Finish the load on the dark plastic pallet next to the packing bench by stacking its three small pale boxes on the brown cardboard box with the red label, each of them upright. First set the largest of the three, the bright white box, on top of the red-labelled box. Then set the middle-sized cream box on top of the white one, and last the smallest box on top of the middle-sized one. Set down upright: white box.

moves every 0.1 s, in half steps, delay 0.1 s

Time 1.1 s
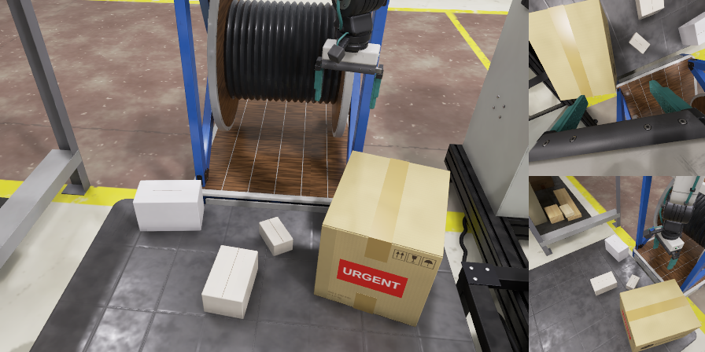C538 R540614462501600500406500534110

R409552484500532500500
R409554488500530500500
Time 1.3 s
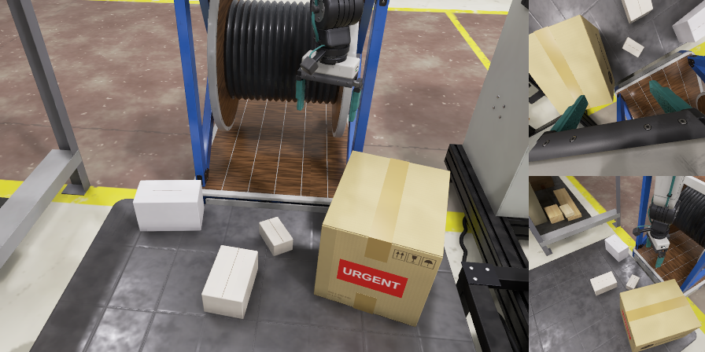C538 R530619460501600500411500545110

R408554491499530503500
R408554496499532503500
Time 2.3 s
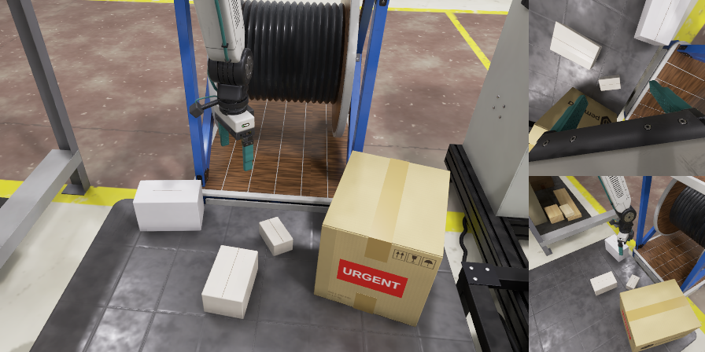C538 R479650464501600500453500588110

R412550534501530502500
R414552535498532501500
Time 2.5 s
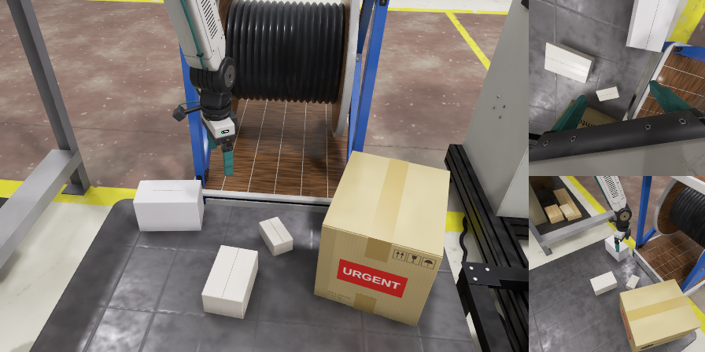C538 R468656467500600500463500593110

R415554537498530501500
R416554538501528502500
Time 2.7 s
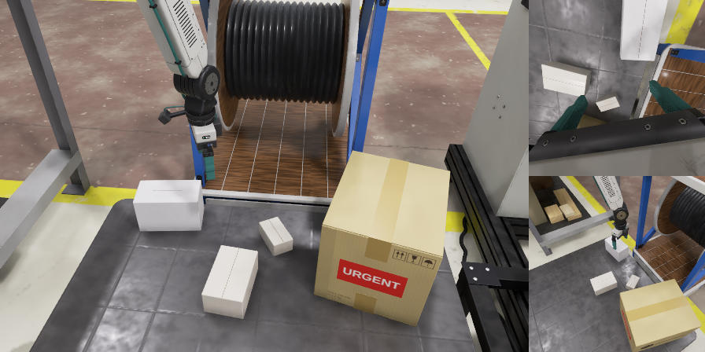C538 R459662471501600500475501597110

R416554538501526502500
R417556536501524502500
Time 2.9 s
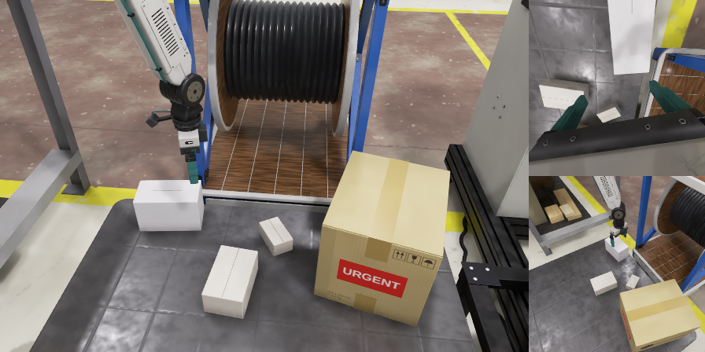C538 R447670477500600500488500599110

R420558532501518502500
R428560530500512500500
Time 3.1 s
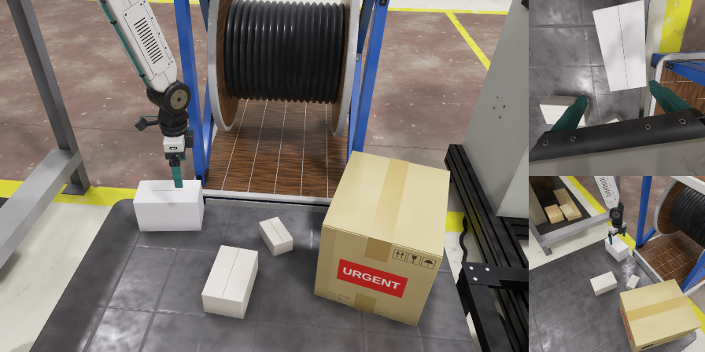C538 R440675480500600500494500600110

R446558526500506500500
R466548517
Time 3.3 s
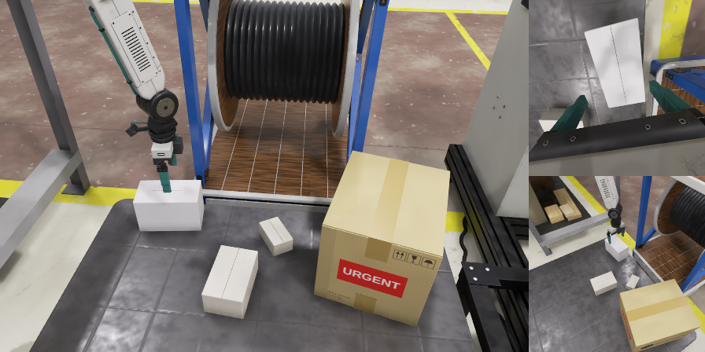C538 R432682483501600500498500600110

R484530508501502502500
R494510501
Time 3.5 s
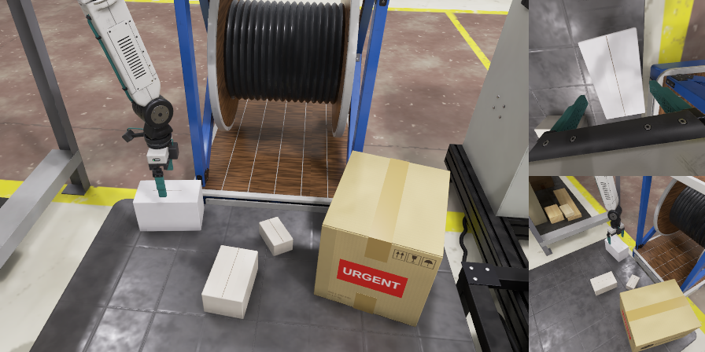C538 R429687485500600500499500600110

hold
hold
